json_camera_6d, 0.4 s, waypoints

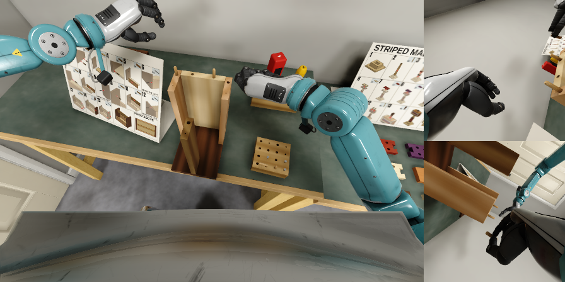R 99 -177 461, -11 -72 68, -99 4 -12, 0, tips 18 39 106, 19 56 107, 6 45 64. L -144 -284 466, 42 -26 87, -62 62 48, 21, tips 15 -29 124, 21 -65 126, 4 -65 126. Base. Head 0 62. Camera 1428, 0 -47 -88
{"right": {"position": [0.099, -0.177, 0.461], "rotation": [-0.055, 0.692, 0.720, -0.992, 0.044, -0.119], "gripper": 0.000, "thumb": [0.018, 0.039, 0.106], "index": [0.019, 0.056, 0.107], "middle": [0.006, 0.045, 0.064]}, "left": {"position": [-0.144, -0.284, 0.466], "rotation": [0.668, 0.737, -0.100, -0.617, 0.625, 0.478], "gripper": 0.021, "thumb": [0.015, -0.029, 0.124], "index": [0.021, -0.065, 0.126], "middle": [0.004, -0.065, 0.126]}, "base": [0.000, 0.000, 0.000], "head": [0.000, 1.084]}

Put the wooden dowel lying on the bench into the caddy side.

{"right": {"position": [0.058, -0.182, 0.456], "rotation": [-0.022, 0.550, 0.835, -0.987, 0.120, -0.105], "gripper": 0.000, "thumb": [0.018, 0.041, 0.105], "index": [0.019, 0.054, 0.106], "middle": [0.006, 0.044, 0.065]}, "left": {"position": [-0.143, -0.284, 0.466], "rotation": [0.668, 0.737, -0.101, -0.617, 0.625, 0.478], "gripper": 0.021, "thumb": [0.015, -0.029, 0.124], "index": [0.021, -0.065, 0.126], "middle": [0.004, -0.065, 0.126]}, "base": [0.000, 0.000, 0.001], "head": [0.001, 1.083]}
